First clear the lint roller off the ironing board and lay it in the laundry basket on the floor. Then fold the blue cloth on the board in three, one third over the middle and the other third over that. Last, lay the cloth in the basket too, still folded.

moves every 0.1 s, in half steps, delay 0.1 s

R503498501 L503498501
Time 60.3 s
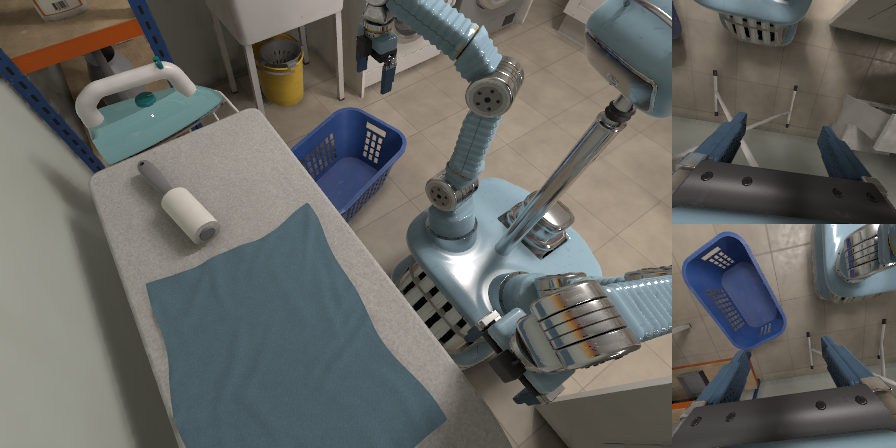C559 R521651446501600499554499416094e582628409 L559651274500600500554500416094e624634294

R503494501 L503494501
R503482501e500484500 L503482501e500486500
R500466500e500468500 L500466500e500468500
R500452500e500454500 L500452500e500454500
R500442500e497452504 L500442500e494452501
R503438501e496452505 L503438501e494452506
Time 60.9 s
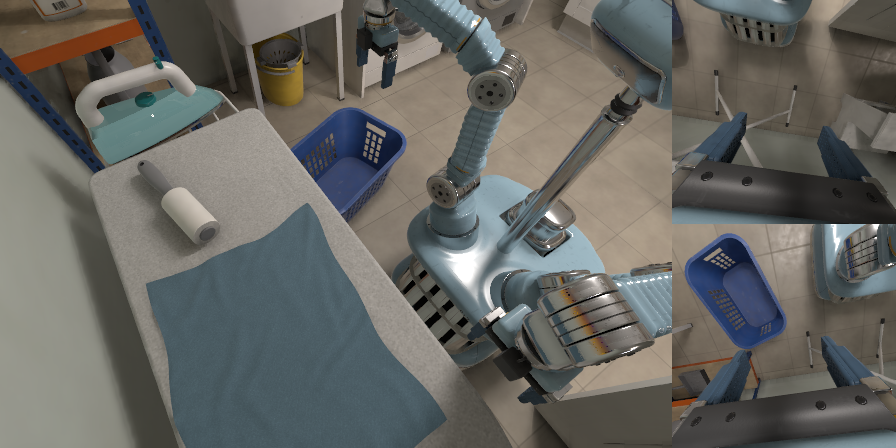C559 R521644446501600500554499416094e582621410 L559644274500600500554500416094e624626294

R503442501e497452502 L503440501e497450506
R503450501e500452500 L503450501e500452500
R501452502e500454500 L500450500e499454498
R503450501e500452500 L502452499e501454497
R503450501e500454500 L501450502e500454500
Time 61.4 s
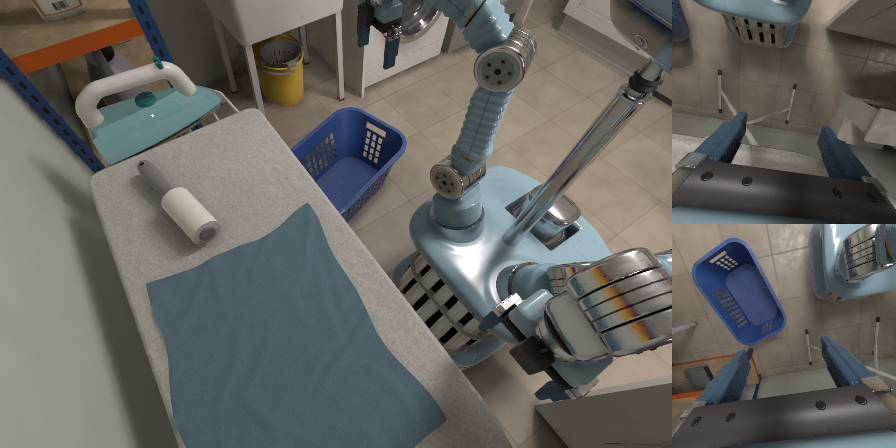C559 R521631446501600500554499416094e581609410 L559631274500600500554500416094e623614295

R502450499e500454500 L503450501e502454499
R500456500e501454497 L501454502e503454496
R501466502e504454495 L503464501e509454495
R503480501e504472495 L502480499e507472496
hold
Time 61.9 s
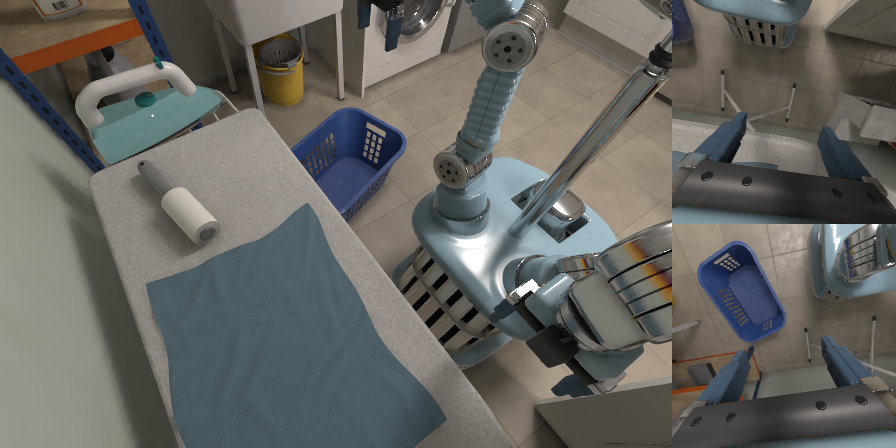C559 R521621446501600499554499416094e582598409 L559621274500600500554500416094e624603294

hold
hold
hold
hold
R500496500
R495496503501496502500
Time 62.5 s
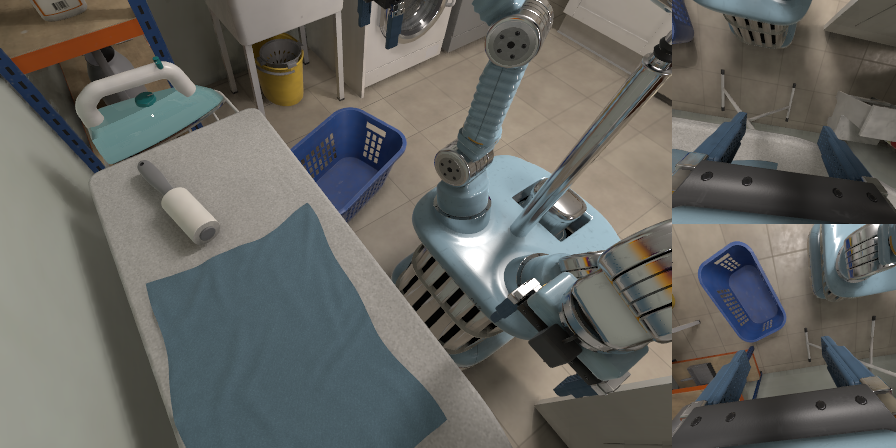C559 R521621446501600499554499416094e582598409 L559621274500600500554500416094e624603294

R485498506503490501500
R475500509504484503500e495500528
R462500510506478503500e493502541
R449500508508472507500e487504546
R433502503511464508500e475506549
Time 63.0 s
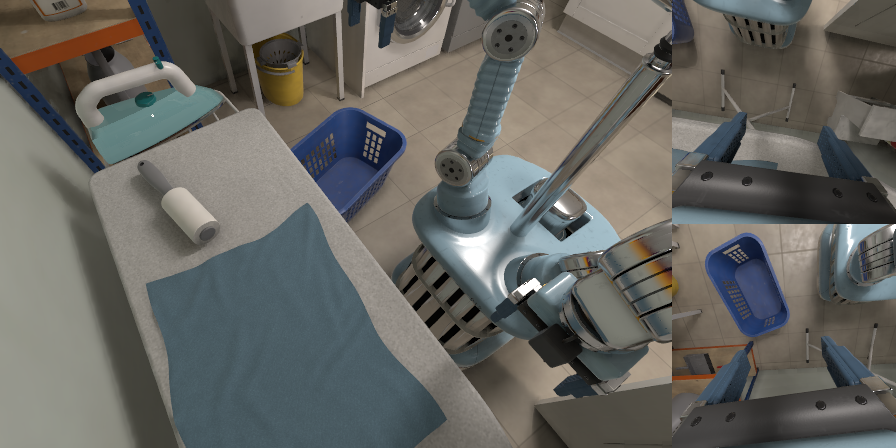C559 R513621448498600504566504425094e580598416 L559621274500600500554500416094e624603294

R420502497512460509500e467508551
R404502485513454511500e457510549
R394500470515452515500e448514545
R382496449514448517500e438518537
R377492427516446521500e431518525
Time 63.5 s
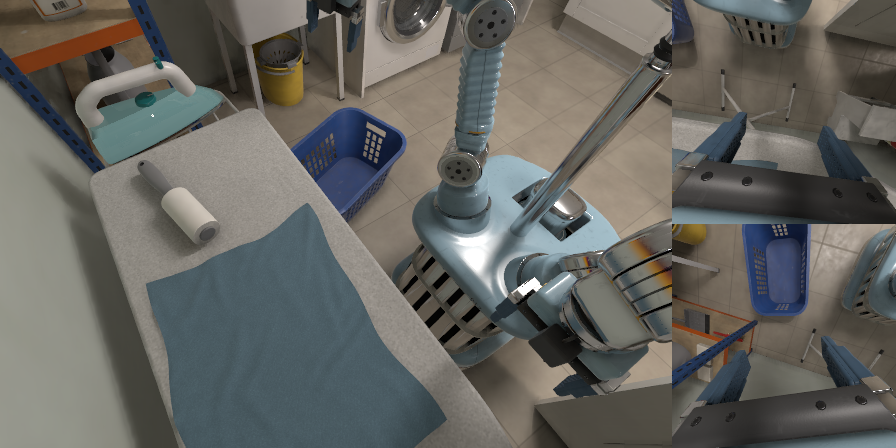C559 R489622443486598512588518457094e568601428 L559621274500600500554500416094e624603294

R377488404515444523500e428518511
R381484381516442525500
R390478360516442528500
R402472342514444529500e432518465
R419468327512446530500
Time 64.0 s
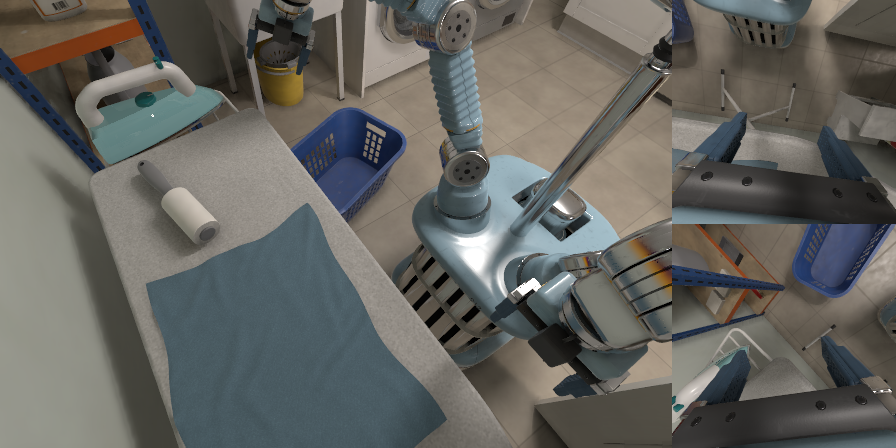C559 R460618413461591513592539505094e549606427 L559621274500600500554500416094e624603294

R440464318512448530500
R458462322510452531500
R476460330508456527500
R492464342506462527500
R502466357506466522500
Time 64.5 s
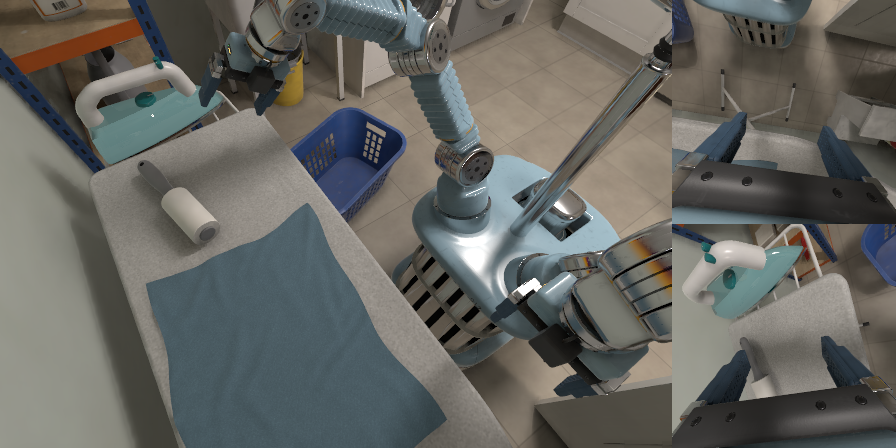C559 R449610371438579501571555543094e538609411 L559621274500600500554500416094e624603294

R511470384504472519500
R511476409502478515500
R510482437501486511500
R506488467501492506500
R504494486
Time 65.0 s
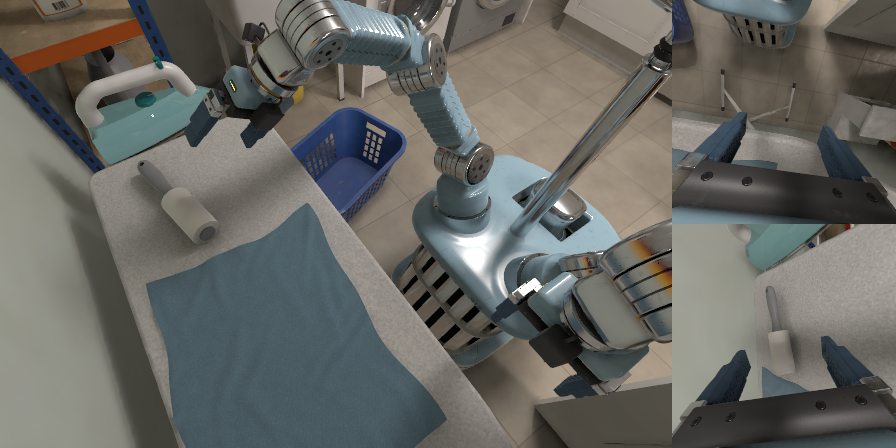C559 R451606350431572492557561555094e537611402 L559621274500600500554500416094e624603294

hold
hold
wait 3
R504494503
hold
R504494503
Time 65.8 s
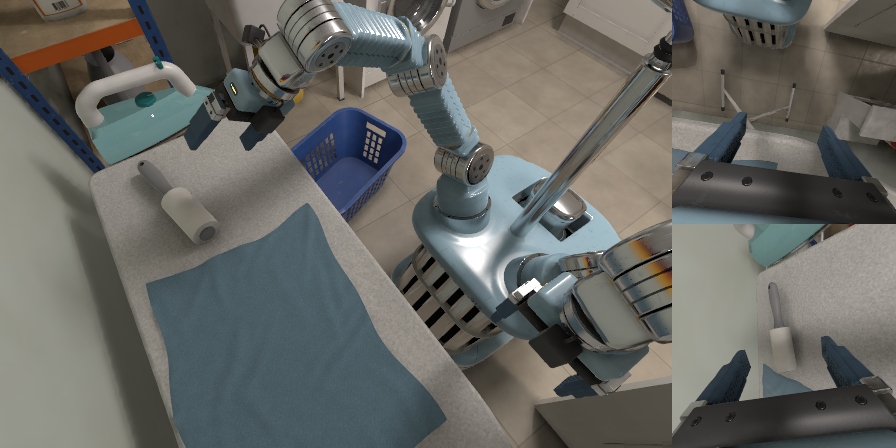C559 R451605350431571492556561555094e537610403 L559621274500600500554500416094e624603294

hold
hold
R494502497506502503500
R483510491516502507497
R472516483525502511500
R464518481531504515496
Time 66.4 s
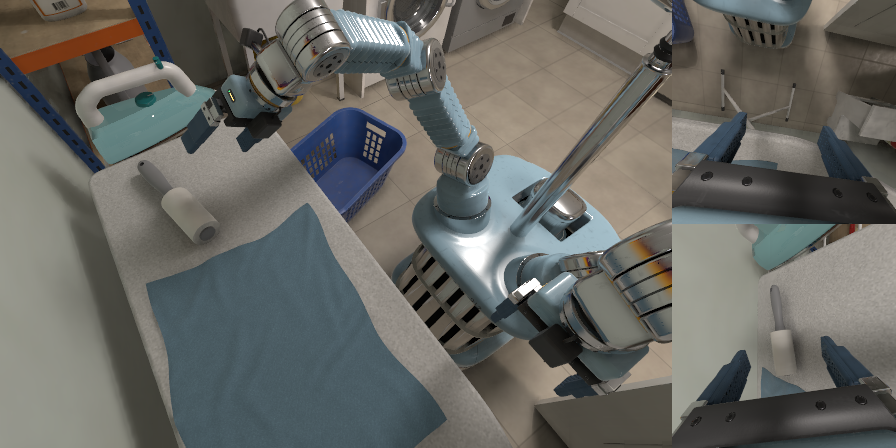C559 R448607348428569499555558560091e535612399 L559621274500600500554500416094e624603294

R461520476536504514500
R461522476536504514500
R462520478537504516500
R462520478535504517496
R461520476537504516500
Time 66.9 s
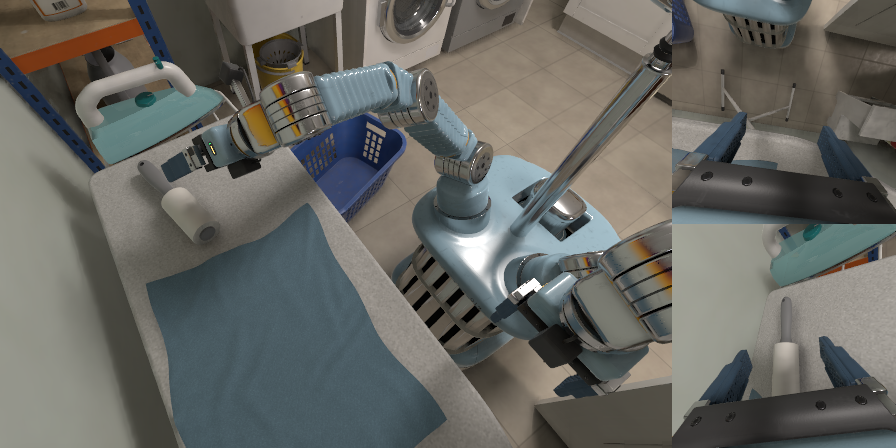C559 R438613343420557521551544574085e531618384 L559621274500600500554500416094e625603294

R462518478534504515500
R471514484527504512500
R482508489519502510500
R491502496510502506500
R498498497504500503503
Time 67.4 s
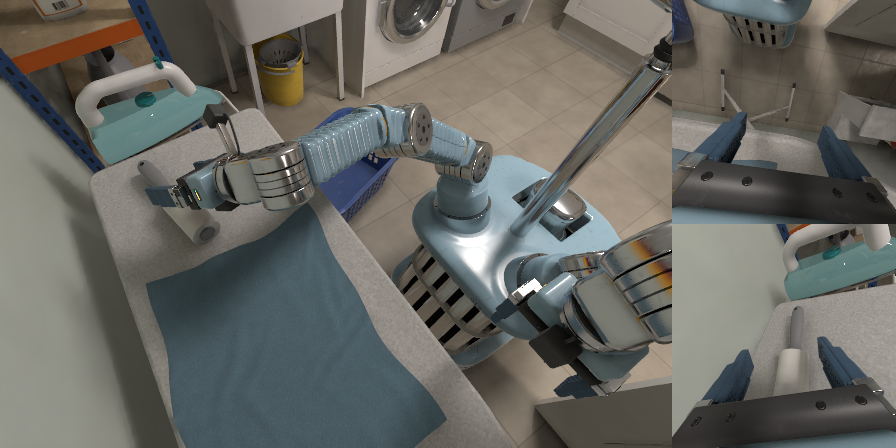C559 R432617339417544534549532581085e529625374 L559621274500600500554500416094e625603294

R500498500
R501496502500500500496
R502498503
hold
hold
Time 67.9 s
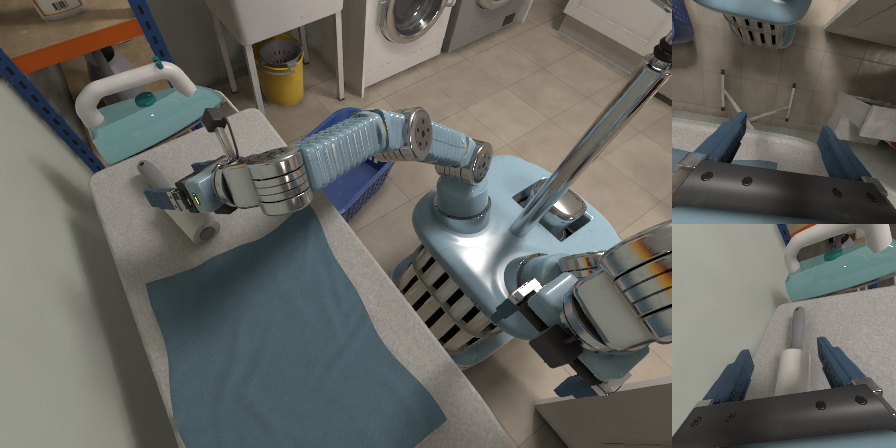C559 R431617338417544534550531581084e528625373 L559621274500600500554500416094e625603294

hold
R501506497501500497500
R502518495501498493500
R500530491501496490500
R499538489500496488500
R499544487499496487500
